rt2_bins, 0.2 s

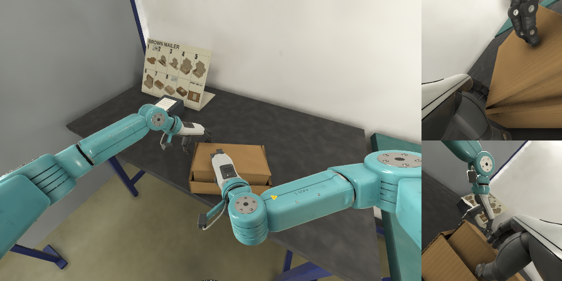R 441 7 933, 48 13 -87, 84 22 50, 43, tips 15 18 124, 21 76 125, 4 76 125. L 576 86 885, 5 -10 -99, -53 84 -11, 68, tips 15 -5 124, 21 -89 125, 4 -88 125. Base. Head 4 46. Camera 145 6 1374, 69 5 -72, 7 -100 0

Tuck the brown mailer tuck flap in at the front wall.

0 128 128 130 122 153 127 177 128 128 128 128 128 128 128 128 128 128 128 128 128 128 128 77 128 128 128 128 128 128 128 128 128 128 128 128 128 128
